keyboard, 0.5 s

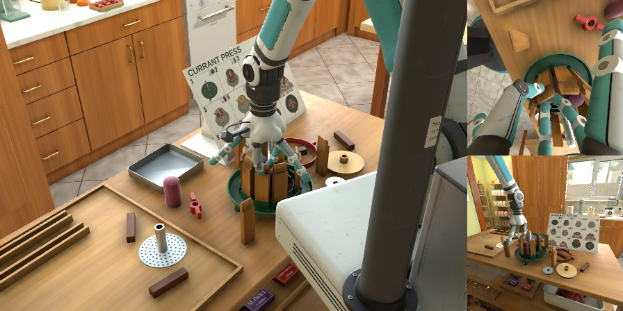R 49 690 975, 0 100 0, 34 0 94, 17, tips 0 -16 147, 113 -37 129, 10 13 147, -10 14 147, -113 -37 129. Base. Camera 847, -2 56 83, 100 3 0

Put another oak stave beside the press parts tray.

> d1 f2 w1 x17 thumb 0 5 -1 middle -5 -6 0 ring 4 -6 0
